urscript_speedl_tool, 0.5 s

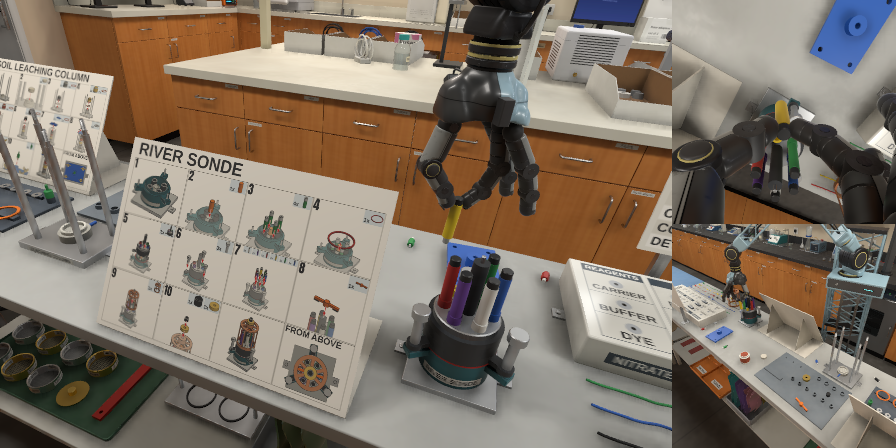R 195 246 514, 1 100 0, 99 -1 14, 8, tips 0 -17 176, 30 93 177, 0 14 178, -30 94 177. Base. Camera 480, 3 51 86, 100 -6 0

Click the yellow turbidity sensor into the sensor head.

speedl(in_tool([-0.120, -0.013, 0.010, -0.07, -0.02, 0.00]), a=5)
rq_move(255)
set_thumb([0.000, 0.002, -0.001])
set_index([0.000, 0.000, 0.000])
set_middle([0.000, -0.004, -0.002])
set_ring([0.000, 0.002, -0.002])
set_base([0.000, 0.000, 0.000])
